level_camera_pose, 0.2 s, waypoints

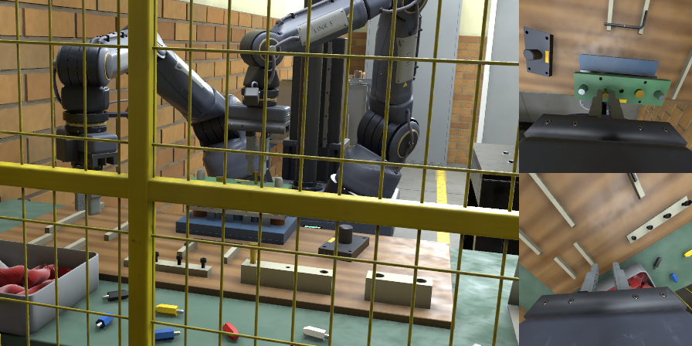R -268 271 1025, 1 100 0, 71 0 -70, 26. L 4 238 1218, -1 100 1, -97 -1 25, 10. Base. Camera 376, 1 20 98, 100 -4 0
R433568506501600500571500430026 L501560554499600501403499525010 B500500500

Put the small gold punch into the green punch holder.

L501563554499600501403499526000
